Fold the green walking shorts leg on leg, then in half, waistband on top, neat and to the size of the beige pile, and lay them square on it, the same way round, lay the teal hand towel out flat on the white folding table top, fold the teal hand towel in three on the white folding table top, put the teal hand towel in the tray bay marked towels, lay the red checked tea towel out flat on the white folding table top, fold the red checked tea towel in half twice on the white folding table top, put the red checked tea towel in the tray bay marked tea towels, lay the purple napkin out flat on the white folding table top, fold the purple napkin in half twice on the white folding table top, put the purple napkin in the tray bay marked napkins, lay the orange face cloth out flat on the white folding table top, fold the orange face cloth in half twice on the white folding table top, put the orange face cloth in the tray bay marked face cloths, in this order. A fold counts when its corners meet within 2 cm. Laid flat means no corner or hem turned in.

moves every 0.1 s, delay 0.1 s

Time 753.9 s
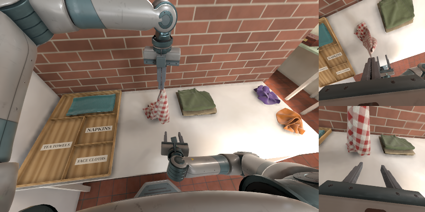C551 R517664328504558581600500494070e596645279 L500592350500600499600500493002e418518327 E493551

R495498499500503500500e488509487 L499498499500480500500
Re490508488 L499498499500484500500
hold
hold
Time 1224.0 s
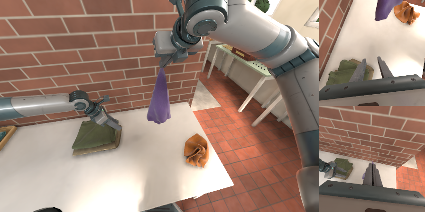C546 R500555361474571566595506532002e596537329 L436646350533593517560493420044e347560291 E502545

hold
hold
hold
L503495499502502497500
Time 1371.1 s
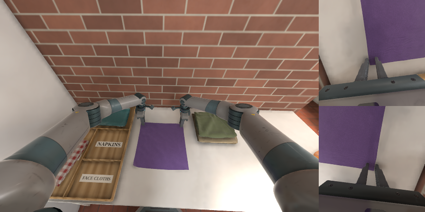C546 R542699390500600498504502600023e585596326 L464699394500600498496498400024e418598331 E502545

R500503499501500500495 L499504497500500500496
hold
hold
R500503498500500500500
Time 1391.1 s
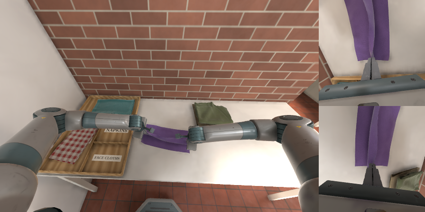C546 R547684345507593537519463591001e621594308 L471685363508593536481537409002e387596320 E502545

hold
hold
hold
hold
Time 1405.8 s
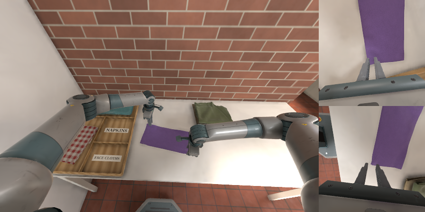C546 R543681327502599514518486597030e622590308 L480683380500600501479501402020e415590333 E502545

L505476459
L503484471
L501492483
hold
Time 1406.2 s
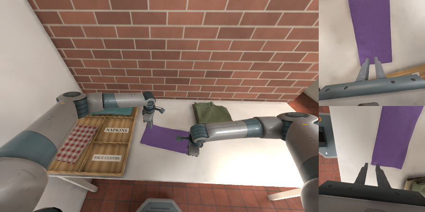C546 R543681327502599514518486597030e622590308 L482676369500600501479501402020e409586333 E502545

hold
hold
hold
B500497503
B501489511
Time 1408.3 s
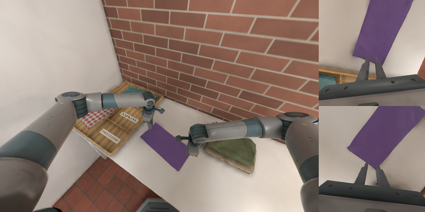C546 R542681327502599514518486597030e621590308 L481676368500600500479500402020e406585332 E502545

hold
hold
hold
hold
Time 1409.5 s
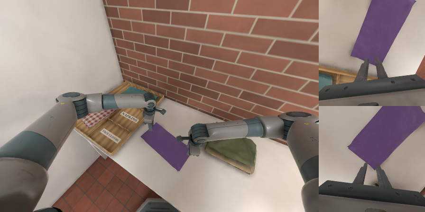C546 R544681327501599513510487599035e623589308 L484676365500600500486500401025e408586332 E502545

R504499503497477499500 L518500461501479500504
R504500503497477500500 L521500459501478501500
R503501503497476500500 L525499458501478501500
R503501503496477500500 L527500457500478501500
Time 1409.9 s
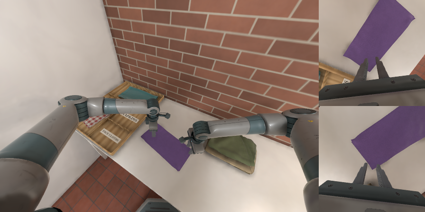C546 R546681329499600509483491598035e625584309 L490676351499600502511502401029e410591331 E502545

R503501503497477500500 L528500458501478500504e523515500
R502501502497477500500 L530502457501478500500
R502502501497477499505 L531503457501478500500
R501501502498478499500e496489507 L533505457501479500500
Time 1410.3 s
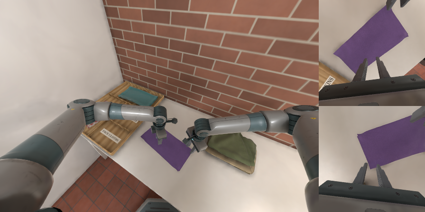C546 R547682330497600505459494591035e624581310 L499677339498600502534503406033e418596331 E502545

R501502501499479500500 L535507457501479500504
R501503501500481500500 L539510456501479501500
R502505501501482501500 L542512454501478501500
R501507500501483501500 L546515453502478501500
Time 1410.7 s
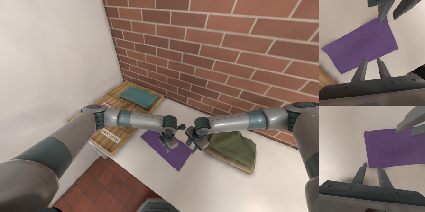C546 R547683331497600503440495580040e624579311 L510679325497600503555504416037e430605329 E502545

R501508500502484501500 L546517454502479500503
R500507500502486501500 L541517460502482500500
R499505500502489500500 L533514468502485500500
R499503500501493500500 L521509479
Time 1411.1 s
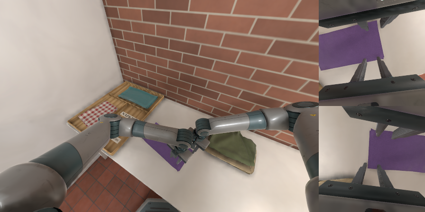C546 R547686331495600504427493568040e624579311 L524685312495600504572506431040e445614323 E502545

L510504489501495500500
hold
R498499499500499500500
hold
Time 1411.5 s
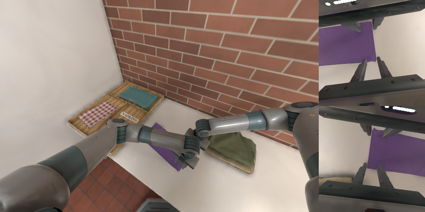C546 R547687332495600504424493565040e623579311 L528687309494600505576507435040e448616321 E502545

R499499499
hold
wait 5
R499508496 L498508498e499501500
R500517494500500500503 L498517497
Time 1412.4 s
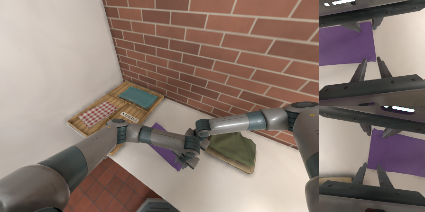C546 R547687331495600504424493564040e623579311 L528687309494600505576507435040e448616321 E502545

R500526493 L498527496
R500529496500500500496 L499530496
R500526497 L500526496
R500520498 L499519498
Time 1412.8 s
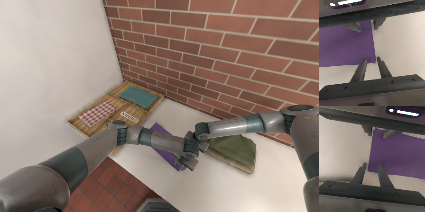C546 R547693330495600504424493564039e623583310 L528693308494600504576507435040e448618320 E502545

L499511498
R499505499 L499505499
hold
hold
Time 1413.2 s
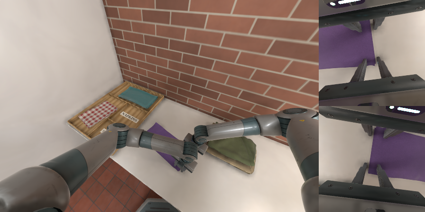C546 R548698330495600504424493564039e622586311 L528698308495600505576507435040e449621319 E502545

R498503500500500500495 L498503500500500500495
R497503500501500501490 L497503500500500500490
R496503501501500501500 L495503502
R494503503501500501495 L495503502500500501495
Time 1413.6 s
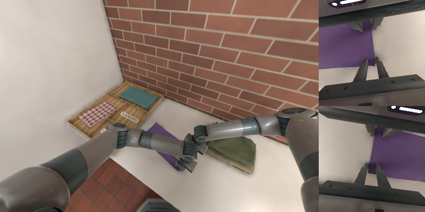C546 R548698330496600504424494564029e621586311 L528698308495600504576506435030e448621319 E502545

R493503503 L494503503
R493503503501500501495 L494502503501500501495
R492503504 L493503504
R493502504501500501493 L494503504501500501494
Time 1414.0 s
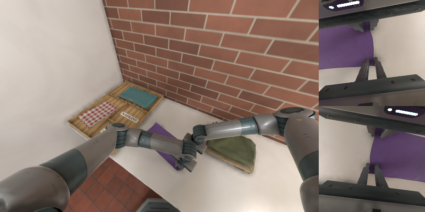C546 R547698331496600504424494564021e620587312 L527698309495600504576506435021e447621319 E502545

R492502504 L493503504
R494502503
L495503503
hold
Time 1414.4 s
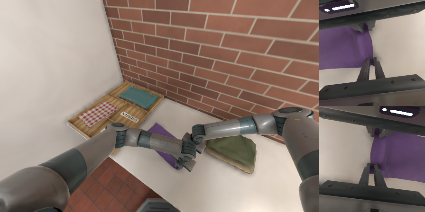C546 R545698332495600504424494564016e619587313 L527698309495600504576506435016e447620319 E502545

hold
hold
R498502501500500500495 L496503502500499500495
L495503502
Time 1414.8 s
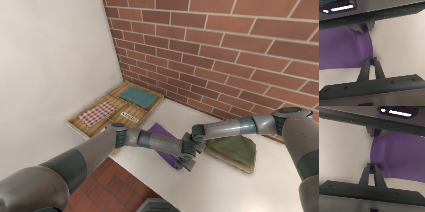C546 R545698332495600504424493564016e619587313 L526698309495600504576507435015e446620319 E502545

hold
hold
R499503500500501500496 L497503500500500501495
R499503500500501500504 L496504500
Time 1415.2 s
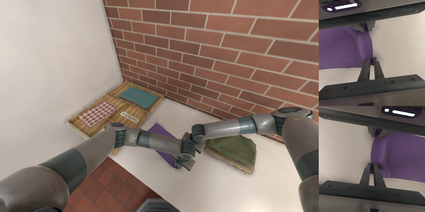C546 R545698332495600504424493564011e619587313 L526698310495600504576506435011e446620319 E502545

R499503501500500500492 L496504501500500501496
R498502501500500500496 L495503501
R499502501 L495503501
R499500501 L495502501
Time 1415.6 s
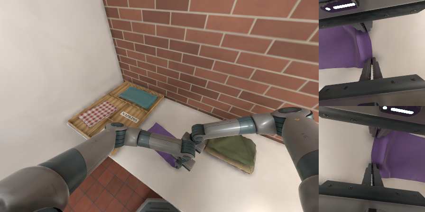C546 R544698333494600504424493564005e619587313 L526698310495600505576507435007e446620320 E502545

R499499500 L496501501
hold
hold
hold
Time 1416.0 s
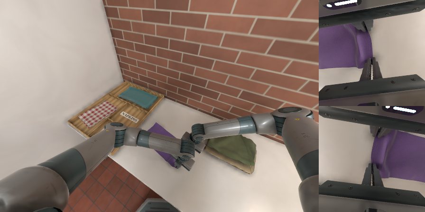C546 R544697332494600504424493565005e619587312 L525697310494600504576507435006e446620319 E502545

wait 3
R499500500500500500495
hold
hold
L498502500
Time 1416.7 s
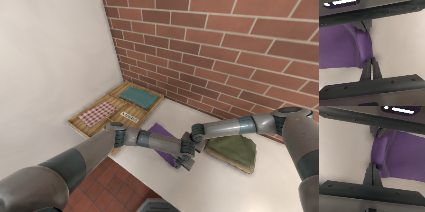C546 R544697333494600504424493564001e619587313 L525697310494600504576507435006e446620319 E502545

R500501499
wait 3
R500499499500500499500 L498500500
R500497499 L498498500500500499500
R500493498499500498500e496493505 L499494500
R500489497 L499491499499500498490
R501486496499500498500 L500486498
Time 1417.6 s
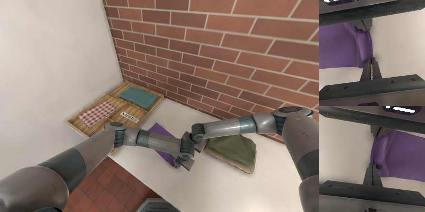C546 R544697332494600504424493564001e619586313 L525697310495600504576507435005e445620319 E502545

R502484496499500498500 L501484497498500498500
R502484497499500498500 L502484497
R502486498 L501485497
L501490498
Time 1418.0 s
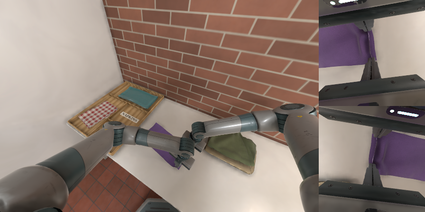C546 R545692331497600503424496565001e619583313 L525693309497600503576504435002e444618320 E502545

R500495499
hold
hold
hold
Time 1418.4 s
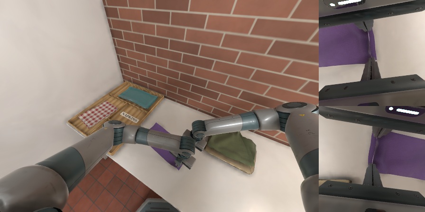C546 R545691331497600502424496565001e619582313 L526691309497600502576504435002e444618321 E502545

R500501498501500501500 L500502498501500501500
R500504498503500503500 L500504497503500503500
R501508497505500506500 L502508496505500506500e520500499
R501511496506500508500 L504510496507500507500
R502510496506500507500 L504509497507500507500
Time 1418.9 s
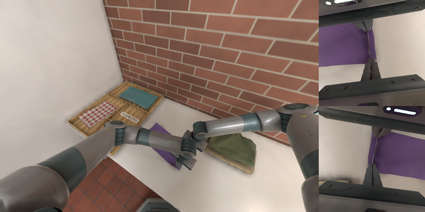C546 R546692331494600505424492564001e623584310 L526692308493600505576509435002e449618320 E502545

R502507497506500506500 L503507497505500506500
R501504497
L499502498502500502500
R499500499501500501500 L499500499
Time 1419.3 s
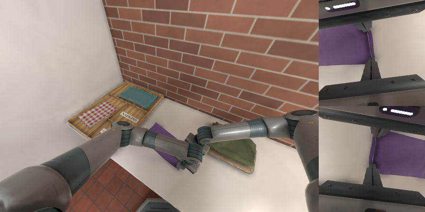C546 R546694330487599511425483564001e626586306 L527694308487599511575517436002e453618319 E502545

hold
hold
hold
hold
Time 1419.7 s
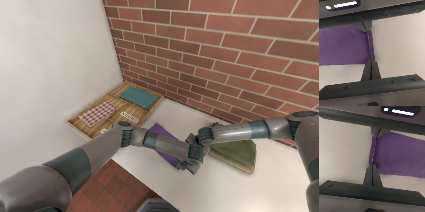C546 R546694330487598511425483564001e627586306 L527695308487598511575517436002e454618319 E502545

hold
R501498497500500500514 L501499497500500500515
R503497495500500500526 L504498495500500500525
R504492494498500498500 L505494493498500498500
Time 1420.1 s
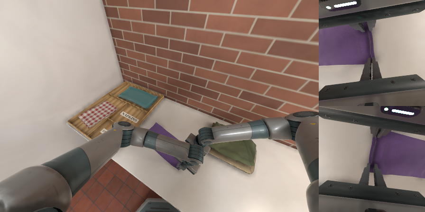C546 R547694330487598511425483564027e627586306 L528695307487598511575517436019e454618319 E502545

R504488495497500496516 L504488494496500496517
R499484499495500493500 L499484498495500493500
R494483503493500492509 L493483504494500492508
R490485507493500492500 L490486508494500492500
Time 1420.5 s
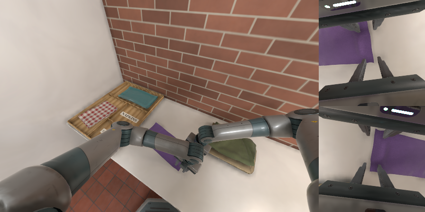C546 R547690329492599507424490564052e625583309 L528691307492599507576510435052e450618320 E502545

R489489509495500493500 L489490510495500494500
R492494507497500496500 L492494508497500496500
L496497504498500498500
R498498501
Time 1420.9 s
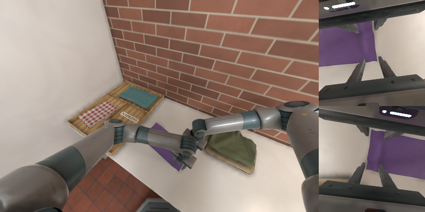C546 R545688332498600502424497565052e620581314 L526688309498600502576503435052e445617321 E502545

hold
hold
hold
hold
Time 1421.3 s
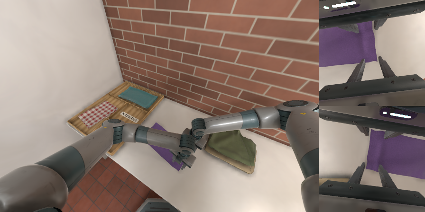C546 R545688332497600502424497565052e619580314 L526688309498600502576503435052e444617322 E502545

hold
L499499499
R499499499
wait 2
R499508499 L499508499
R499517499e493508503 L499516499
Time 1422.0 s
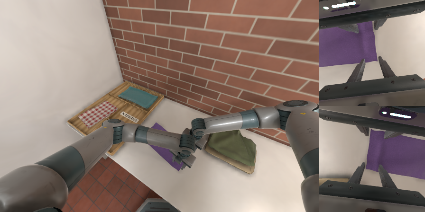C546 R545688332497600502424497565052e619581314 L526689309498600502576503435052e444617321 E502545

R499525498e491513502 L499525498
R498527499 L498527498
R498523499 L498524498
R499518498 L499517499
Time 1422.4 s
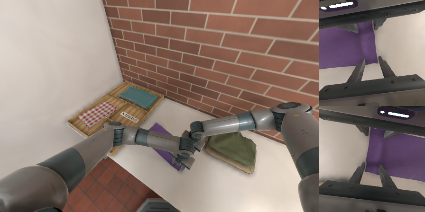C546 R544695332497600502424497565052e617584314 L526696309497600502576503435052e444619319 E502545

L499509499
hold
R499504499500500500500
hold
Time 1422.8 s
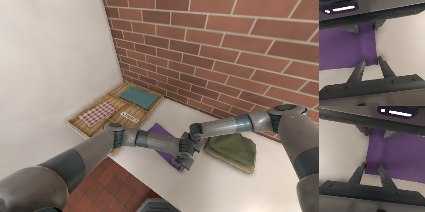C546 R545698333498600502424497565052e616586315 L526698310498600502576503435052e444621319 E502545

hold
R498504499500500501495 L498505499500500500496
R497504500500500501491 L498505500500500500491
R497504501 L497505501
